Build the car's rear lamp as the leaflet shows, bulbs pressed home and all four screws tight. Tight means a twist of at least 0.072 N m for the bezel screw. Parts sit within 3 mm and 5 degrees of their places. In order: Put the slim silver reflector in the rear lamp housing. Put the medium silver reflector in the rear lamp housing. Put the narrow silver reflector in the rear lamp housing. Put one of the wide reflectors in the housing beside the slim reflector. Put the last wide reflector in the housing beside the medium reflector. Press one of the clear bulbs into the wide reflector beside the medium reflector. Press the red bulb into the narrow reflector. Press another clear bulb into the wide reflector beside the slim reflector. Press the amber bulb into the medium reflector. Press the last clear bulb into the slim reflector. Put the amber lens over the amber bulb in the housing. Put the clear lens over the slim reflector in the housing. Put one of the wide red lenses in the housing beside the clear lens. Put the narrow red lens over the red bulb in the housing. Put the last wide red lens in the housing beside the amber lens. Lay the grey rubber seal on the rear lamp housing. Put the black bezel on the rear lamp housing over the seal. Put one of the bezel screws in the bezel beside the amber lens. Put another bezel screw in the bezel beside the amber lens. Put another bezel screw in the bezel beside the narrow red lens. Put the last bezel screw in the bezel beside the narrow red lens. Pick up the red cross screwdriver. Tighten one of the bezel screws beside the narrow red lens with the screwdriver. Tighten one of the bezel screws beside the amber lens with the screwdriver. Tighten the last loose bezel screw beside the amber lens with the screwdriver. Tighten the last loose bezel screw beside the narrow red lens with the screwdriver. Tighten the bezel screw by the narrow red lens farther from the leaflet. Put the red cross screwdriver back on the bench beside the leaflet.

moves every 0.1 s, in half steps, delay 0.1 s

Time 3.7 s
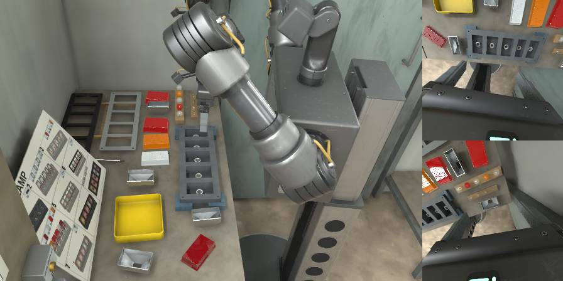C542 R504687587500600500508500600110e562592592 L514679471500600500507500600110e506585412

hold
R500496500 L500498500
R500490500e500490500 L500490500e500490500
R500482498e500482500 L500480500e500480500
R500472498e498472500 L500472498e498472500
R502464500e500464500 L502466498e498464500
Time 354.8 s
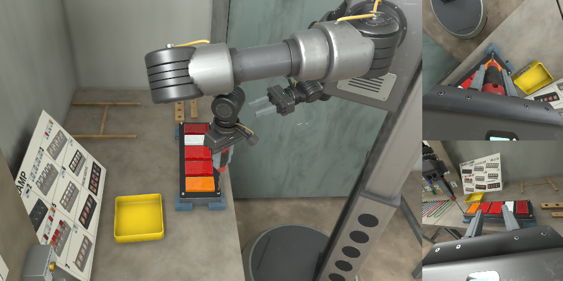C542 R554695506409520465464500593041e624665588 L527699444500600501417500444032e496599400

L500504500498610500500e496498504
L500504498500608500500
L500504498500610500500
L500504498500610500500e500500502
L500504500498610500500
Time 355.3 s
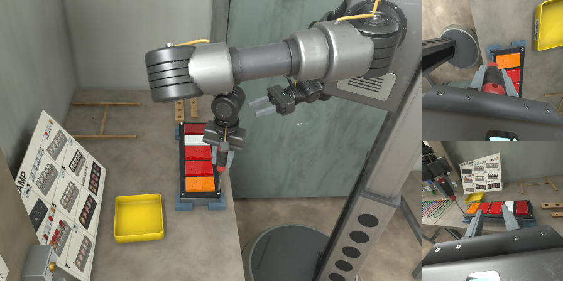C542 R554695506409520465464500593041e624665588 L527699444500600500408500540032e496599400

L500504500498610500500
L500504500500610500500e500500502
L500504498500610500500
L500504498500604500500
L500496500500566500500
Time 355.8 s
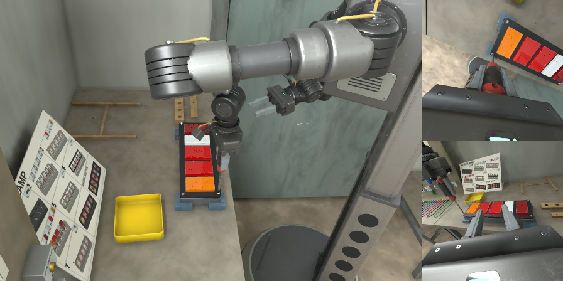C542 R554695506409520465464500593041e624665589 L527699444500600500484500599032e496598402

L500490500500518500500
L500490500500462500500e500488508
L500494500500416500500e498490502
L500498500500394500500
L500500500500392500500
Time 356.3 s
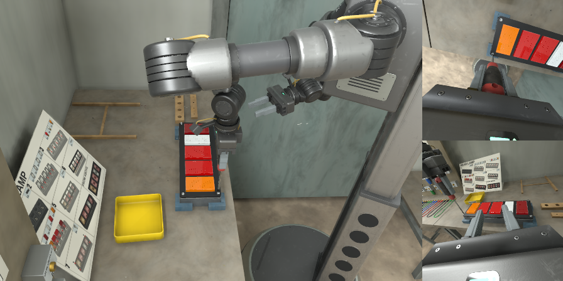C542 R554695506409521465464500593041e624665589 L527697444500600500483500598032e496596402

L500500500500392500500
L500498500500392500500e500500500
L500498500500394500500
L500500500500394502500e498498500
L502500500500392502500
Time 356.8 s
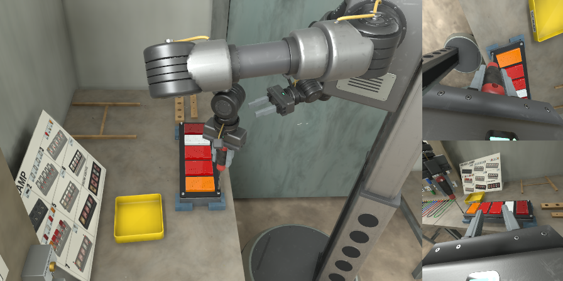C542 R554695506409521465464500593041e624665588 L527697444500600500408500539032e496597401

L502500500502392500500
L500500500502392500500e500498496
L500498500500392500500
L500498502500392500500
L500500502500392500500
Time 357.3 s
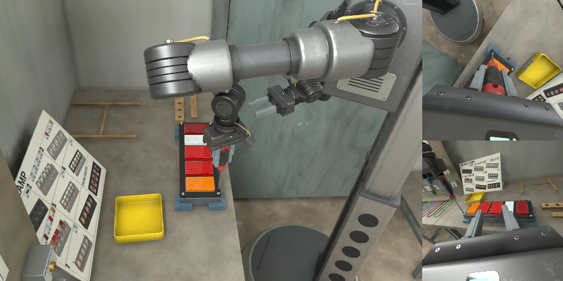C542 R554695506409521465464500593041e624665588 L527697444500600500418500443032e496597401

L500500500500394500500e500498504
L500500500500394500500
L500498500500392500500
L500498498500392500500
L500500500500392500500e500500500
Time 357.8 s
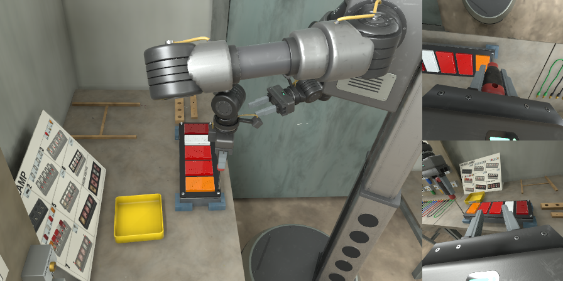C542 R554695506409521465464500593041e624665589 L527697444500600500513500401032e496598401

L500500500500392500500
L500500500500392500500
L500500500500392500500e500498504
L500500500500392500500
L500498500500402500500
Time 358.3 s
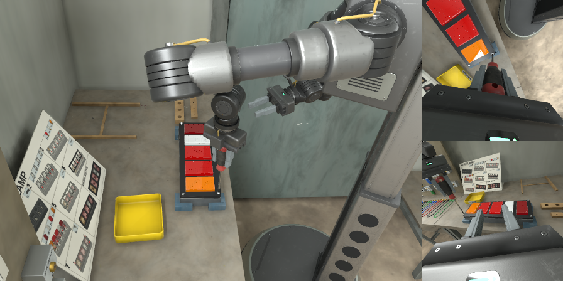C542 R554695506409521465464500593041e624665588 L527697444500600500586500450032e496598401

L502500500500438500500
L502504500500476500500
L500510500
L500512500
L502508500
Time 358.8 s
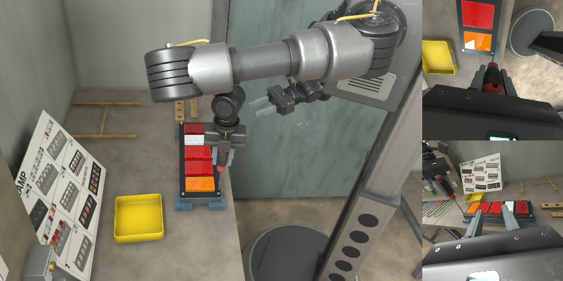C542 R554695506409521465464500593041e624665588 L527698444500600500600500495032e496599401

hold
hold
hold
L500504500500544498500
L502504500500590498500e498496502
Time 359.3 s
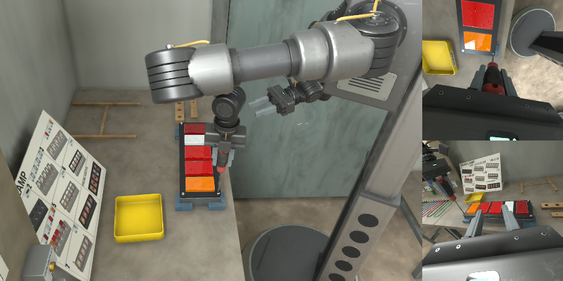C542 R554695506409520465464500593041e624665588 L527699444499600500600501495032e496599401

L502504500500608500500
L502504500500608500500
L500504500500610498500
L500504498500608498500e500498496
L502504498500608500500
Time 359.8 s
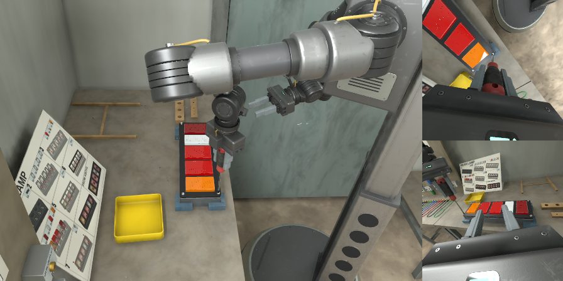C542 R554695506409520465464500593041e624665588 L527699444499600500557500418032e496599401

L502504500500608500500
L500504500498608500500e498500506
L500504498500610498500
L500504498500610498500
L500504498500608500500e500498504
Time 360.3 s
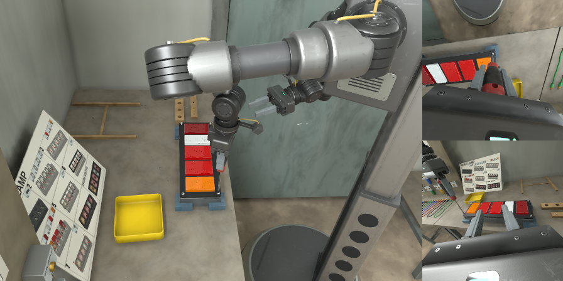C542 R554695506409520465464500593041e624665588 L527699444500600500461500408032e496598401

L502504498500608500500
L500504500498608500500
L500504500498610500500
L500504498500608500500e500498500
L500504498500608500500e502508492
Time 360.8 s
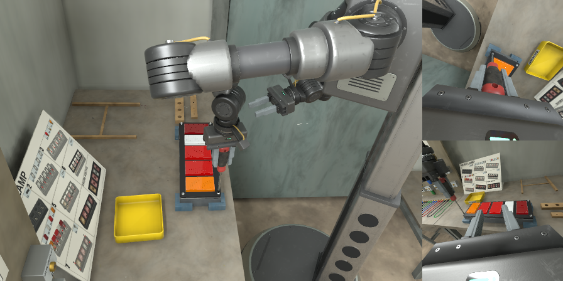C542 R554695506409520465464500593041e624665589 L527699444500600500402499482032e496598402

L500504498500608500500
L500504498500610500500
L500504498500610500500
L500504500498610500500
L500504500498608500500
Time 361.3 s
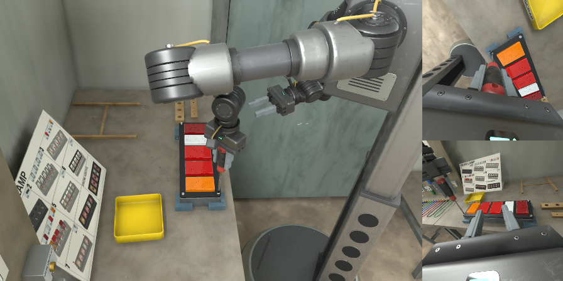C542 R554695506409520465464500593041e624665588 L527699444500600501432499573032e496599400

L500504500498610500500
L500502498500602500500
L500496498500566500500
L500488498500518500500
L500488500500462500500
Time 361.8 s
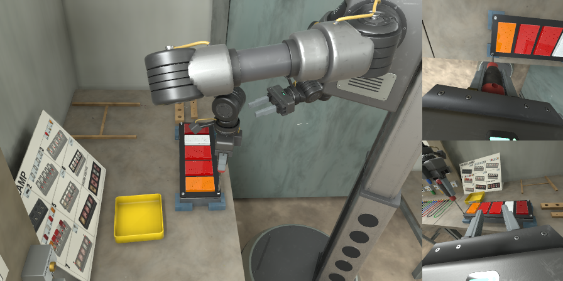C542 R554695506409521465464500593041e624665588 L527699444500600500511500599032e496599400

L500494502500416500500e498492504
L500500502500394500500
L500500500500394500500
L500500500500394500500e498500498
L500500500500392500500
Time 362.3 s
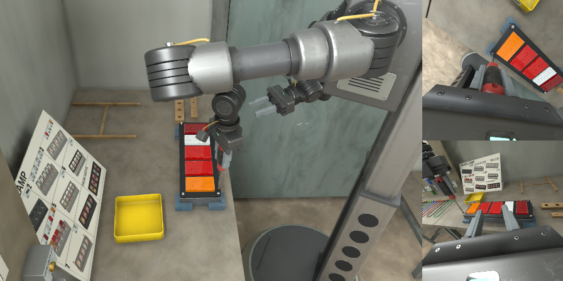C542 R554695506409520465464500593041e624664588 L527697444500600500445500584032e496598401

L500500500500394500500
L500500500500394500500e500498500
L500500500500392502500
L500498500500392502500
L502498500502392500500
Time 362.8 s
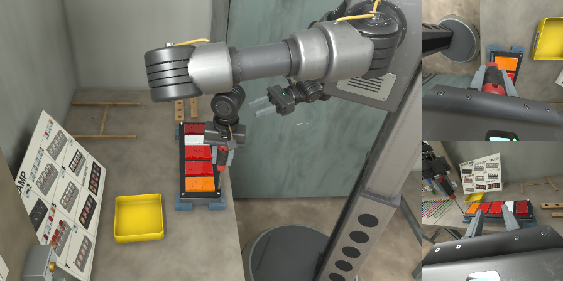C542 R554695506409521465464500593041e624665589 L527697444500600500400500499032e496598401

L502500500502392500500e500498498
L500500500500392500500
L500498500500392500500
L500500500500392500500
L500500500500392500500e500500500
